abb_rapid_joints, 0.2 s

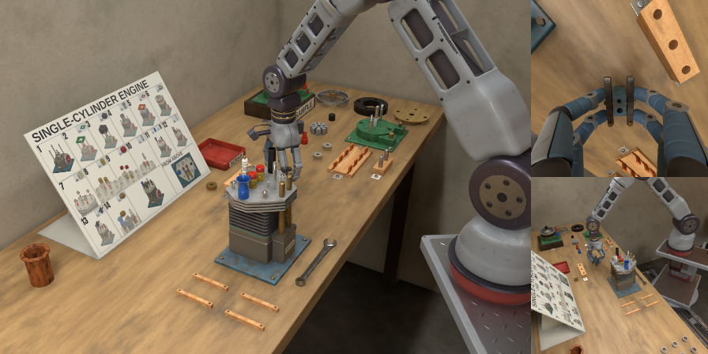R joints 50 39 104 0 37 19, 647 -427 57, 0 0 -100, 35 -94 0, 34, tips 18 -25 146, 18 25 146, -18 26 146, -18 -25 146. Torso joints 399. Base. Camera 755 753 761, -5 -85 -52, -100 6 0
MoveAbsJ [49.9,39.0,103.6,0.3,37.3,19.4], vmax, fine, tool0;
g_MoveTo 34.1;
Set_thumb [18.4,-24.8,146.2];
Set_index [18.4,25.4,146.5];
Set_middle [-18.4,25.6,146.2];
Set_ring [-18.4,-24.5,146.3];
Set_torso [398.8];
Set_base [0.0,0.0,0.0];

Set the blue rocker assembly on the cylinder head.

MoveAbsJ [49.9,34.1,102.5,0.3,43.2,19.4], vmax, fine, tool0;
g_MoveTo 19.4;
Set_thumb [18.4,-8.2,140.7];
Set_index [18.4,0.9,137.9];
Set_middle [-18.4,1.8,137.8];
Set_ring [-18.4,0.0,136.6];
